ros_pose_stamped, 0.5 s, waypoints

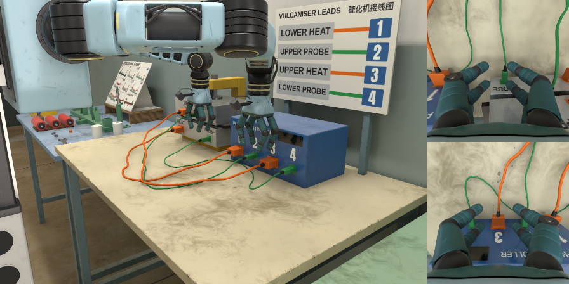R 516 -206 114, -3 0 -100, -1 100 0, 48, tips 19 -32 131, 19 32 131, -19 33 131, -19 -32 131. L 526 90 109, 0 7 -100, 0 100 7, 29, tips 19 23 131, 19 -23 131, -19 -22 131, -19 22 131. Base. Camera -110 -878 375, 56 78 -27, 81 -59 -1
right_pose: {position: {x: 0.5161, y: -0.2065, z: 0.1143}, orientation: {x: 0.006, y: -1.000, z: -0.001, w: 0.016}}
right_gripper: {position: 0.0484}
right_thumb: {thumb_x: 0.0187, thumb_y: -0.0322, thumb_z: 0.1311}
right_index: {index_x: 0.0186, index_y: 0.0324, index_z: 0.1309}
right_middle: {middle_x: -0.0186, middle_y: 0.0326, middle_z: 0.1310}
right_ring: {ring_x: -0.0186, ring_y: -0.0322, ring_z: 0.1309}
left_pose: {position: {x: 0.5259, y: 0.0900, z: 0.1091}, orientation: {x: -0.002, y: 0.999, z: 0.036, w: 0.001}}
left_gripper: {position: 0.0290}
left_thumb: {thumb_x: 0.0190, thumb_y: 0.0226, thumb_z: 0.1310}
left_index: {index_x: 0.0186, index_y: -0.0226, index_z: 0.1311}
left_middle: {middle_x: -0.0186, middle_y: -0.0221, middle_z: 0.1310}
left_ring: {ring_x: -0.0186, ring_y: 0.0224, ring_z: 0.1309}
base: {forward: 0.0000, left: 0.0000, turn_left: 0.000}

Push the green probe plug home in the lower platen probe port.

right_pose: {position: {x: 0.5083, y: -0.2092, z: 0.1227}, orientation: {x: 0.005, y: -1.000, z: 0.000, w: 0.016}}
right_gripper: {position: 0.0645}
right_thumb: {thumb_x: 0.0187, thumb_y: -0.0415, thumb_z: 0.1311}
right_index: {index_x: 0.0186, index_y: 0.0416, index_z: 0.1309}
right_middle: {middle_x: -0.0186, middle_y: 0.0418, middle_z: 0.1310}
right_ring: {ring_x: -0.0186, ring_y: -0.0413, ring_z: 0.1309}
left_pose: {position: {x: 0.5183, y: 0.0895, z: 0.1228}, orientation: {x: -0.002, y: 1.000, z: 0.026, w: -0.002}}
left_gripper: {position: 0.0437}
left_thumb: {thumb_x: 0.0190, thumb_y: 0.0309, thumb_z: 0.1310}
left_index: {index_x: 0.0186, index_y: -0.0307, index_z: 0.1311}
left_middle: {middle_x: -0.0186, middle_y: -0.0313, middle_z: 0.1310}
left_ring: {ring_x: -0.0186, ring_y: 0.0316, ring_z: 0.1310}
